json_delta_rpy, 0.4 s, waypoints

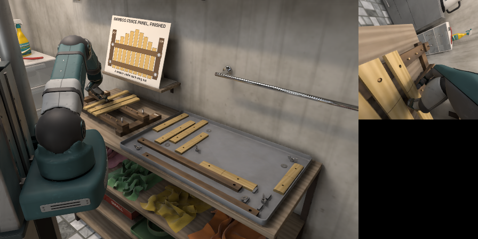R 138 751 67, 47 13 -87, -55 82 -18, 18, tips 15 24 125, 15 69 126, 6 45 63. Base. Camera 202 -667 650, 21 86 -46, 97 -23 0

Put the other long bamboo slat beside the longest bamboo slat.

{"arm": {"position": {"x": 0.5, "y": -1.2, "z": -2.8}, "rotation": {"roll": 0.2, "pitch": 0.4, "yaw": -0.4}, "grip": 0.03, "thumb": {"thumb_x": 0.0, "thumb_y": 20.0, "thumb_z": -5.0}, "index": {"index_x": 3.0, "index_y": -18.4, "index_z": -5.4}, "middle": {"middle_x": 0.0, "middle_y": 0.1, "middle_z": 0.0}}, "base": {"forward": 0.3, "left": 0.0, "turn_left": 0.0}}
